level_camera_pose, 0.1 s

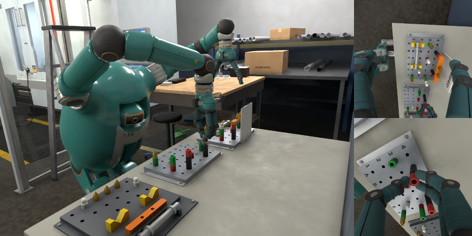R 83 299 826, 0 100 -1, 54 -1 -84, 7, tips 0 -13 145, 12 11 146, -12 11 147. L 217 164 1176, 0 100 0, 82 0 -58, 126, tips 0 75 145, 12 -74 147, -12 -74 147. Base. Camera 390, -1 27 96, 100 4 0
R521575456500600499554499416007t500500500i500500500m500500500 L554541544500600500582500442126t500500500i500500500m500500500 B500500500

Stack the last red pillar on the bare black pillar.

R521576456500600499554499416000t500508497i500495498m500493497
